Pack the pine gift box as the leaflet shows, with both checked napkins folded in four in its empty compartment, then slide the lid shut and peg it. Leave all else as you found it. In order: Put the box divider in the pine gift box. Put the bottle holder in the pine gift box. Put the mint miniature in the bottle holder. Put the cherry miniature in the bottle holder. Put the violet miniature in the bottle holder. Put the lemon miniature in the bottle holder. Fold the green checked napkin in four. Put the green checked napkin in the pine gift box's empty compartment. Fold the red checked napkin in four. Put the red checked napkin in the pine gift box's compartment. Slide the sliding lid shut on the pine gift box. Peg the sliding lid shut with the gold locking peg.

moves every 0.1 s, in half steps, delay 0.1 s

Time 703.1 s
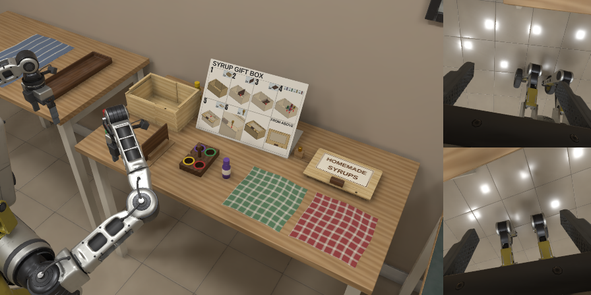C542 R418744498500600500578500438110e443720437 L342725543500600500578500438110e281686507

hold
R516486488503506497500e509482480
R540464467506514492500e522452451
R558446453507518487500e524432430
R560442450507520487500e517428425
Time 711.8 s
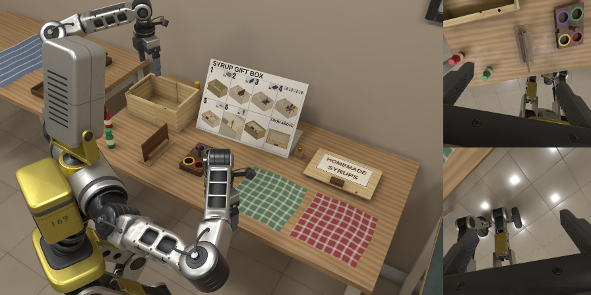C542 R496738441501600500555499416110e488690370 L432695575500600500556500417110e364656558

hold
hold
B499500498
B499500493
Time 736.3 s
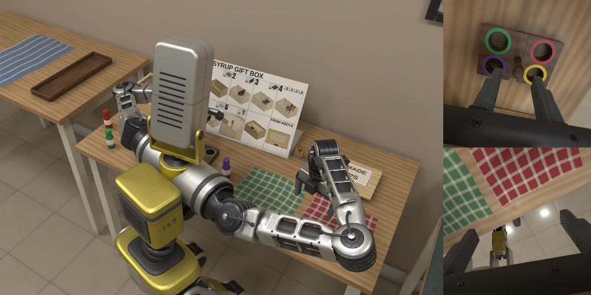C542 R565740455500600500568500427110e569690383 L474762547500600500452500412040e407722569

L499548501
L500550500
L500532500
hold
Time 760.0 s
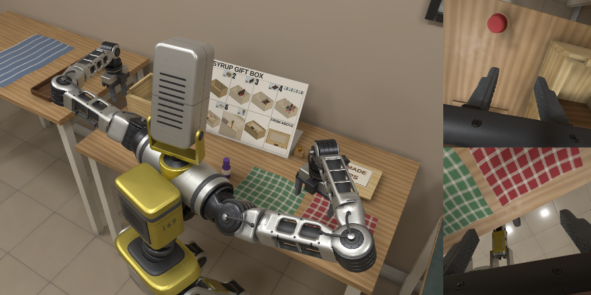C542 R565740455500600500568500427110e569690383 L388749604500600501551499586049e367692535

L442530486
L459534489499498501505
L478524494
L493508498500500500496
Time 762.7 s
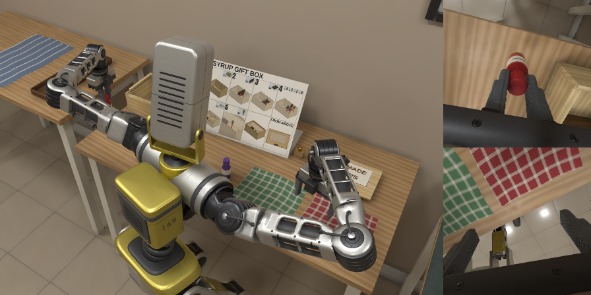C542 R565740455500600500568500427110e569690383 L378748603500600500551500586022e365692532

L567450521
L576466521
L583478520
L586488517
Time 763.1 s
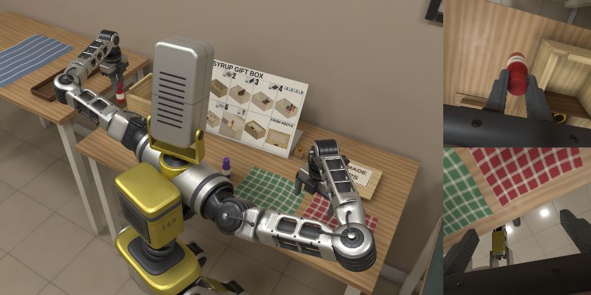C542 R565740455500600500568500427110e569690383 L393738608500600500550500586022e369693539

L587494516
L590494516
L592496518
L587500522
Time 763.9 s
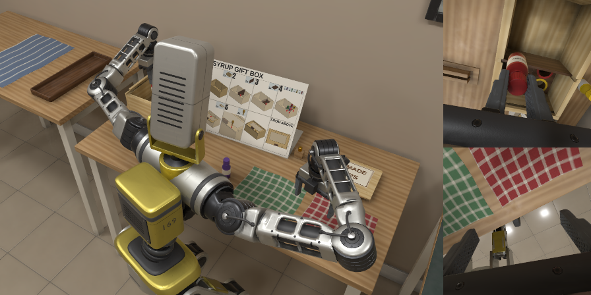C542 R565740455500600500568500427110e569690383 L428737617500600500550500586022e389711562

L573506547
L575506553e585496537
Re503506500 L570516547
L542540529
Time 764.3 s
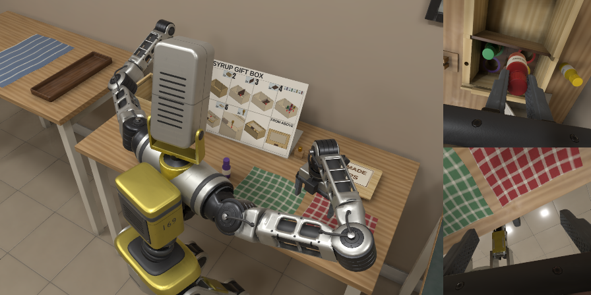C542 R565740455500600500568500427110e569690383 L444738627500600499550500586022e406712570

L517566512
L501570501
L497558500
L497544500
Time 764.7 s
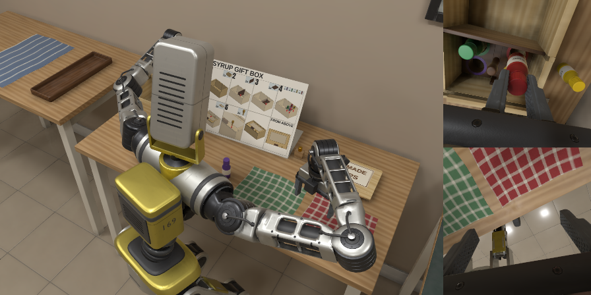C542 R565740455500600500568500427110e569690383 L447751629500600500551500586022e410715571

L499534501
L500518500
hold
hold
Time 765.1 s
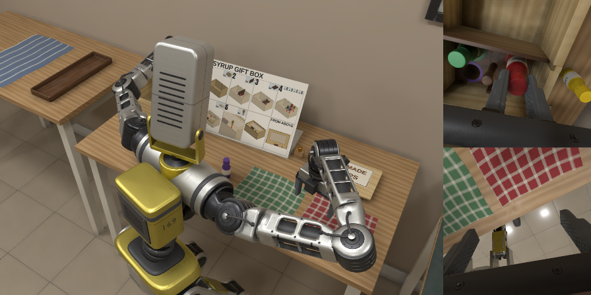C542 R565740455500600500568500427110e569690383 L447757630500600500551500586022e409717571

hold
L499502501
L499506501
hold
hold
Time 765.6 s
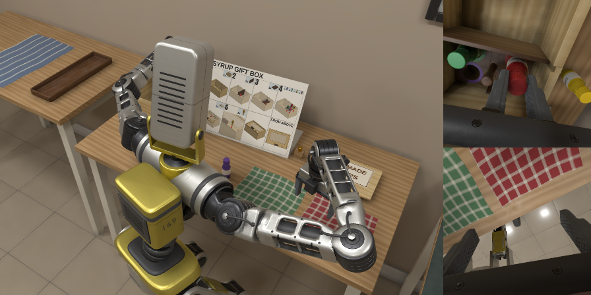C542 R565740455500600500568500427110e569690383 L447757630500600500551500586022e408718570

hold
L500502500
L499508501
L499510501
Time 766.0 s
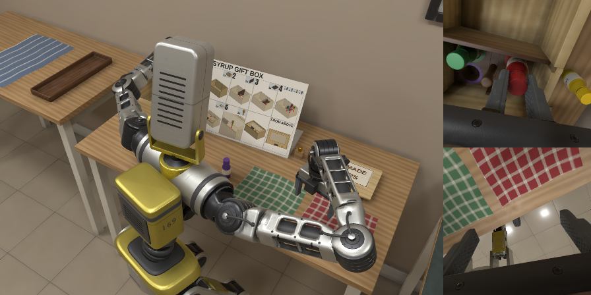C542 R565740455500600500568500427110e569690383 L447758630500600500551500586022e408718570

L500508500
L500508500
L500510500
L500508500
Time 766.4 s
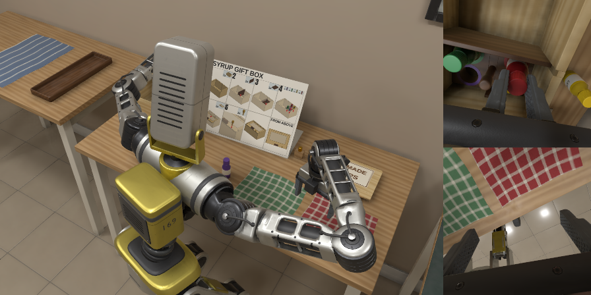C542 R565740455500600500568500427110e569690383 L447760630500600500551500586022e408718570

hold
hold
L500506500
L500512500
L500516500
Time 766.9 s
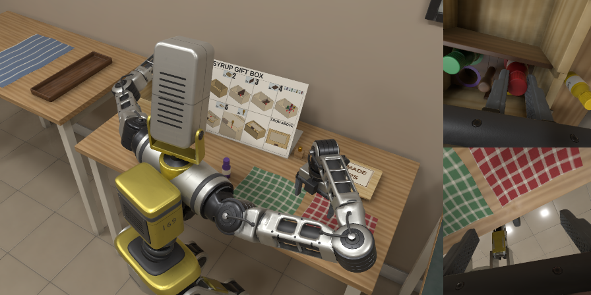C542 R565740455500600500568500427110e569690383 L447761630500600500551500586022e408719570

L499516499
L499516499
L500512500
L500508500
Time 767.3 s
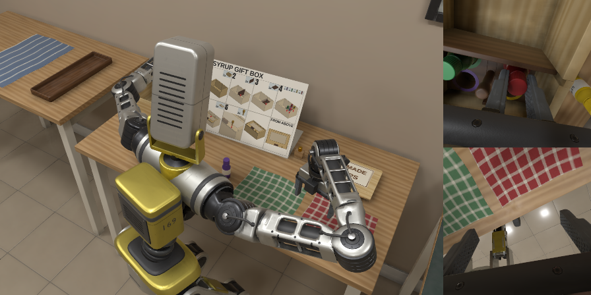C542 R565740455500600500568500427110e569690383 L447765630500600500551500586022e407720570

hold
hold
L500502500499500501515
L500502500499500501507
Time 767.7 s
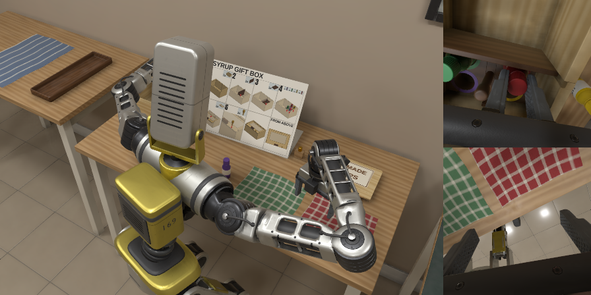C542 R565740455500600500568500427110e569690383 L447765630500600500550500586022e407720570

hold
hold
hold
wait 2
L500458500500502500500
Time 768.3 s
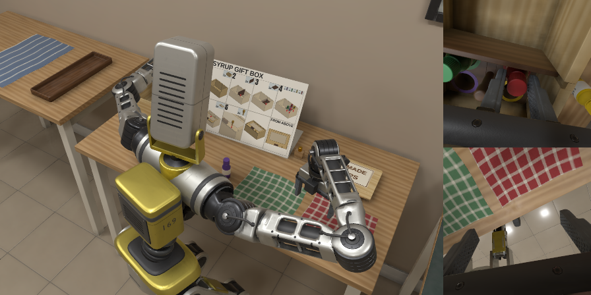C542 R565740455500600500568500427110e569690383 L447766630500600500551500586029e408720570

L497416494500506500505
L493404479501514499500
L490420460500524500503e469474491
L496452446500530500500
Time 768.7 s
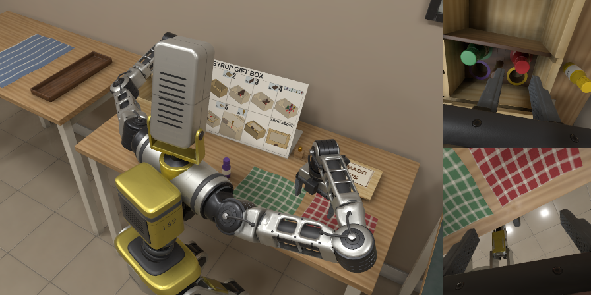C542 R565740455500600500568500427110e569690383 L446750626500600500557499582038e407716570

L506478439500534500500
L516492432499536501500
L523494426499536501505
L529498417497536500500
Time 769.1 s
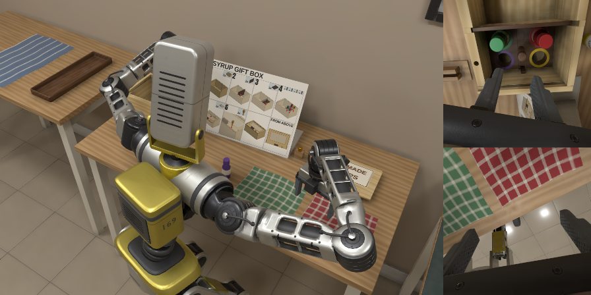C542 R565740455500600500568500427110e569690383 L448744613500600501576500565043e399714567

L535500409499536499503
L540498406499536499500
L543496409497536500500
L546498412497536500500
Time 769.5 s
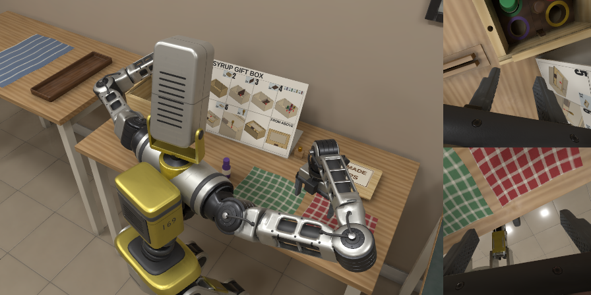C542 R565740455500600500568500427110e569690383 L456744593500600501591500542046e394713564

L547502413499536499504
L544504419500536500500e522504512
L543502426499536501500
L541500433497536500500
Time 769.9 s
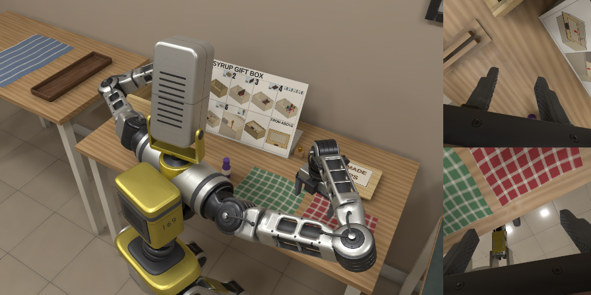C542 R565740455500600500568500427110e569690383 L465744575500600501599500516050e397714566

L538502436499536499500e536504515
L538502439499534499500e536494515
L538500441499534499500e544488514
L538502444500536500500e545490515
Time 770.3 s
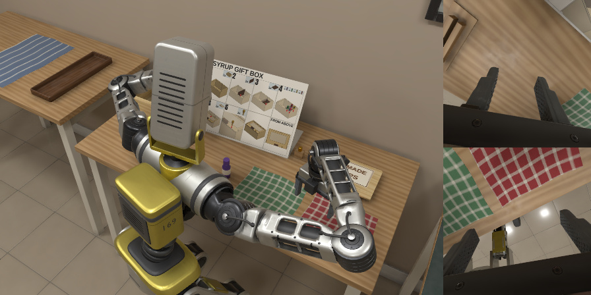C542 R565740455500600500568500427110e569691383 L474744561500600500599500489050e406715570

L538506444500536500500e546486514
L539506446499536501500e549482514
L541504447499536499500
L539508449499536499500
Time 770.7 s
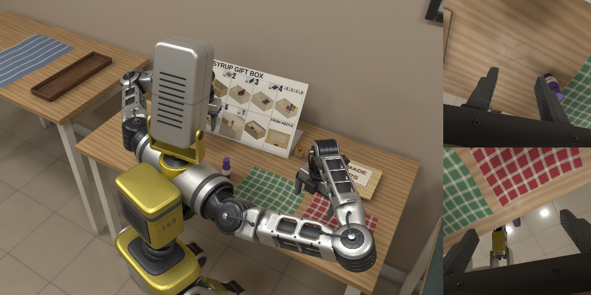C542 R565740455500600500568500427110e569690383 L482745550500600500593501462050e416711573

L542510449500536500500e561490508
L542514449500536500500e561480503
L542514449500534500500
L541520450499534499500
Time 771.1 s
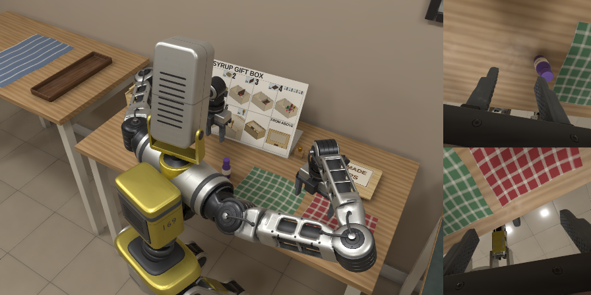C542 R565740455500600500568500427110e569690383 L491747538500600501579500439050e430709574

L539528454499534499500
L535534464500528500500
L527536474500520500500
L516524485500510500500
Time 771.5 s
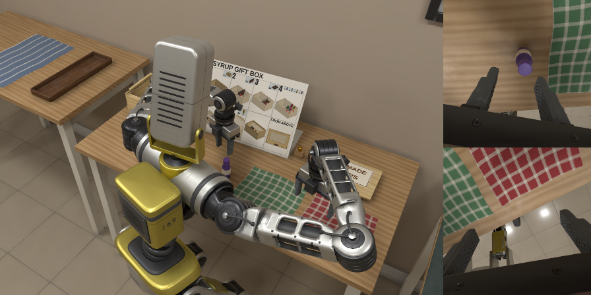C542 R565740455500600500568500427110e569690383 L499754529500600500563501422050e443712573

hold
hold
L499500501
hold
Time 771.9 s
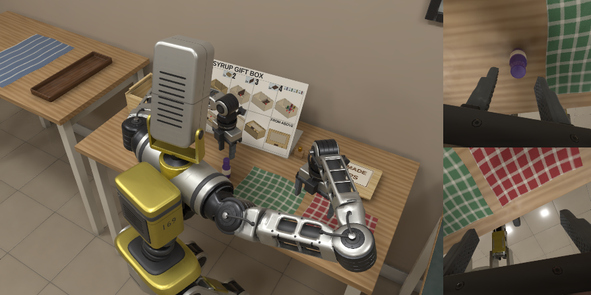C542 R565740455500600500568500427110e569690383 L501756528500600500561500421050e446713573

hold
L499524499500500500492
L499550496500500500486
L499554496
L500544497
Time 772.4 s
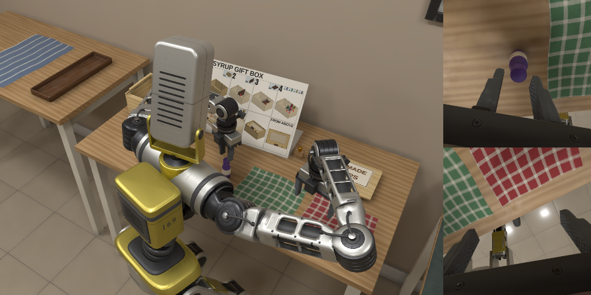C542 R565740455500600500568500427110e569690383 L500761528500600500561500421036e445716573

L501526499
L500510500
hold
L500498500500500500464
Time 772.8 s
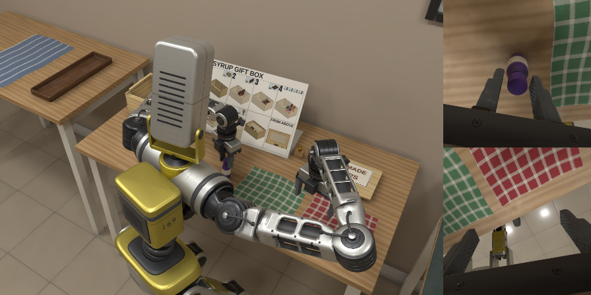C542 R565740455500600500568500427110e569690383 L501767527500600500561500421036e445719572

hold
hold
L500500500
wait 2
L500464503500504500500
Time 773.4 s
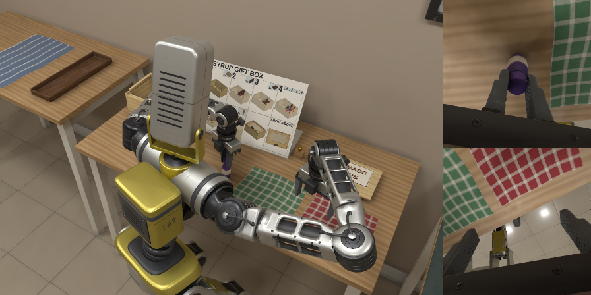C542 R565740455500600500568500427110e569690383 L501767527500600500561500421023e445719572

L497428508500508500500
L485416519500516500500e483452508
L472422529500522500500
L461432540499524501500
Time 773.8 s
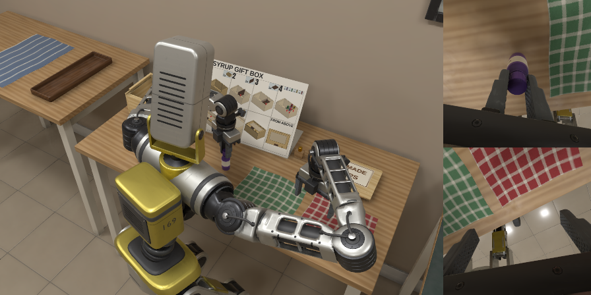C542 R565740455500600500568500427110e569691383 L499755529500600501556500417023e443713573

L455442549499524501500e432456504
L452454554500524500500
L452460557500524500500
L449472563501526501500
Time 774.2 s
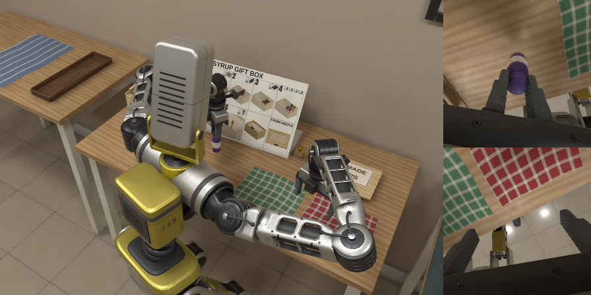C542 R565740455500600500568500427110e569690383 L490742539500600500539500408023e429705574

L448478567501530501500
L448486570500532500500
L452490574500530500500
L456494575501530501500
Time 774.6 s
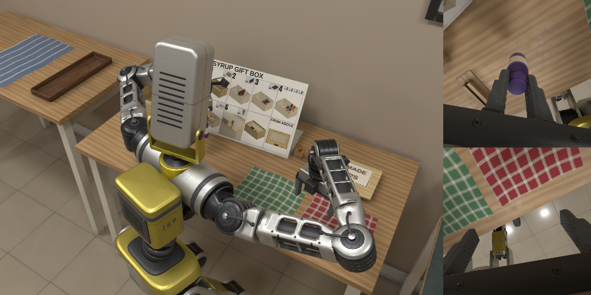C542 R565740455500600500568500427110e569690383 L479737554500600500519500402023e413706572

L459494573501530501500
L459494573500530500500
L459496575501530499500
L459498575503530500500
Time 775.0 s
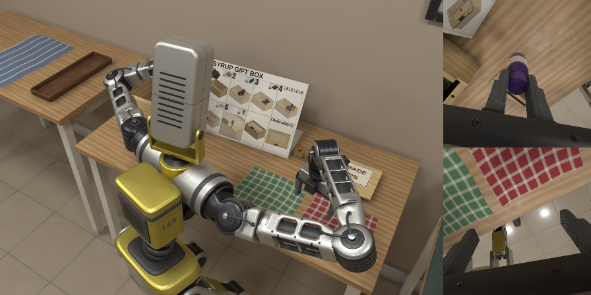C542 R565740455500600500568500427110e569690383 L469736570500600499496499400023e402707569

L457498574501530501500
L457498574500530500500
L456498575500530500500
L453500575503528500500
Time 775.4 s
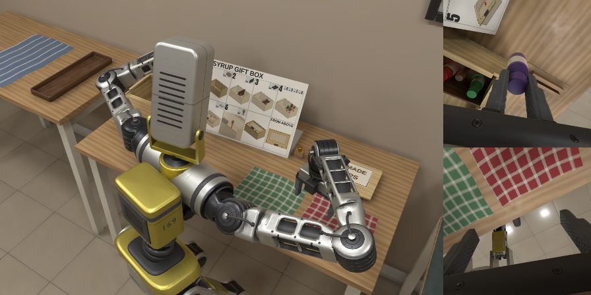C542 R565740455500600500568500427110e569690383 L460735586500600499474499403022e396708566

L453502573503526500500
L459512564501526501500
L468528553500524500500
L481550529500514500500
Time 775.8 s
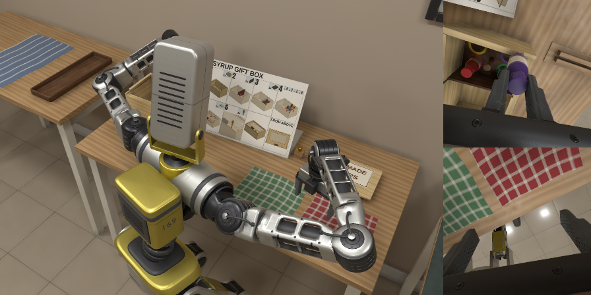C542 R565740455500600500568500427110e569690383 L450736602500600500455500411022e394708565

L491566511
L499566501
L499556501
L500544500
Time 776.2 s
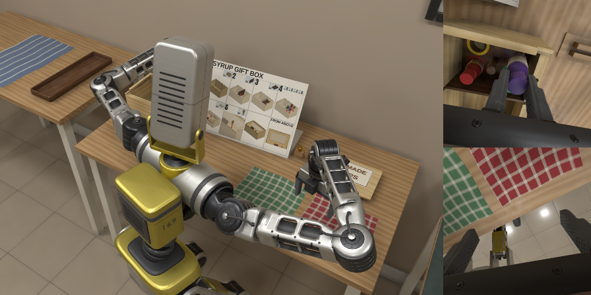C542 R565740455500600500568500427110e569690383 L447749606500600499450499414022e391710563

L501534499
L503518500
hold
L500500500
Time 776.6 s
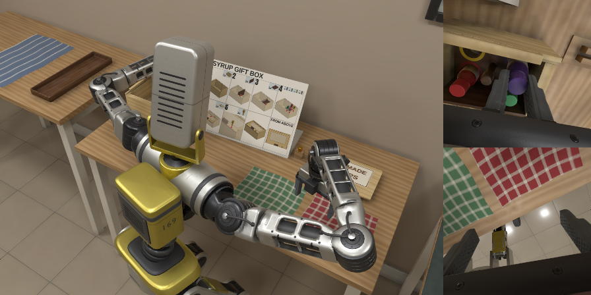C542 R565740455500600500568500427110e569690383 L447757606500600500450499414022e390711562

hold
hold
L503502500
L504504502
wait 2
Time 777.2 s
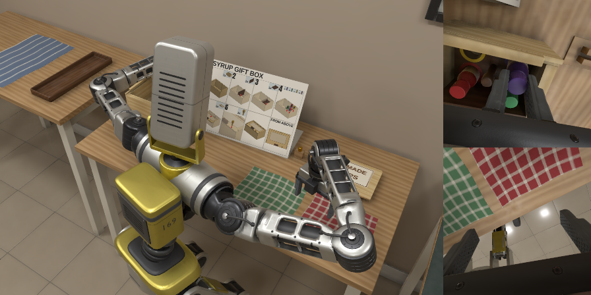C542 R565740455500600500568500427110e569690383 L447757606500600500450500414022e391711563

hold
L500504500
L500508500
L499510499
L499508499
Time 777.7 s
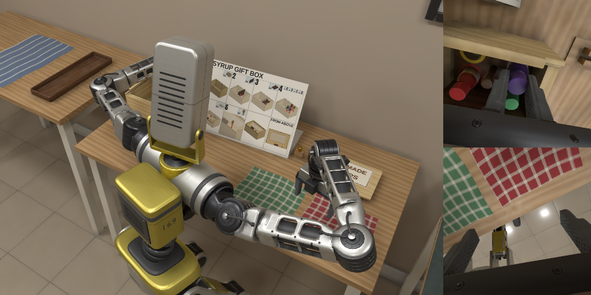C542 R565740455500600500568500427110e569690383 L448758606500600500450500414022e391711563

L500510500
L501508501
hold
hold
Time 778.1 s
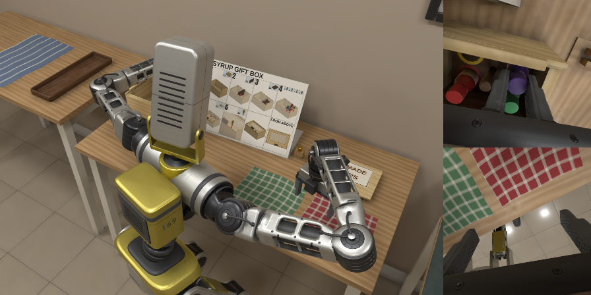C542 R565740455500600500568500427110e569690383 L447760606500600500450500414022e390711563

L500500500
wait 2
L500506500
L500512500
L500514500
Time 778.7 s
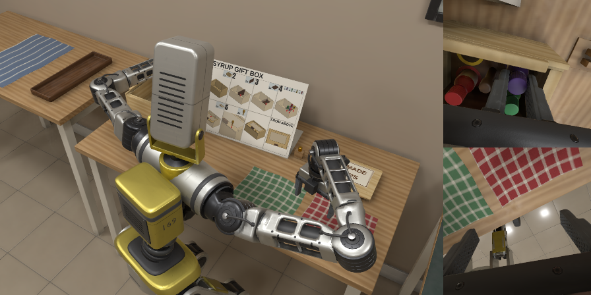C542 R565740455500600500568500427110e569690383 L447761606500600500450500414022e390711563

L500516500
L499516499
L499514499
L500508500
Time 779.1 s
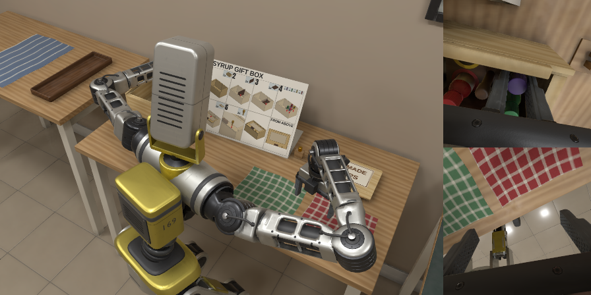C542 R565740455500600500568500427110e569690383 L447765606500600500450500414022e390712562

hold
hold
L500506500500502500514
L499504501500502500507
L500504503500500500500
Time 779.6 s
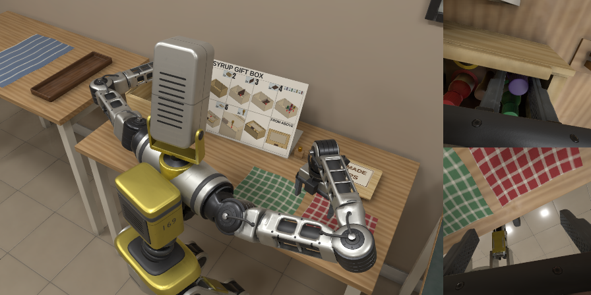C542 R565740455500600500568500427110e569690383 L447765606500600500449500414037e390712562

L500500500
hold
hold
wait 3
L500458500500496500500
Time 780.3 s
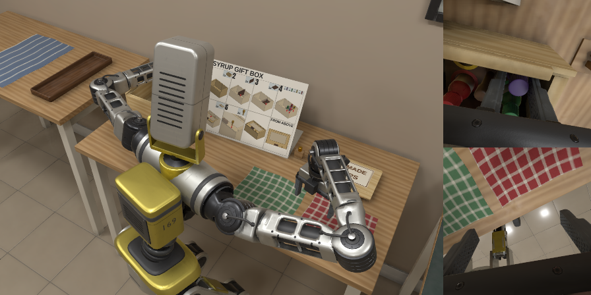C542 R565740455500600500568500427110e569690383 L447766606500600500449500414029e390712562

L501420501500492500504
L501412513500480497500
L499428525497470494507
L499452531499466493500
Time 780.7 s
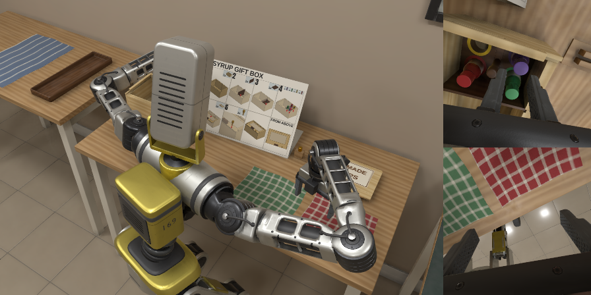C542 R565740454500600500568500427110e569690383 L447750608502600500459500409029e391710563

L501476533500464494508
L504490530502464493500
L506494530503466492500
L506496530503466492500
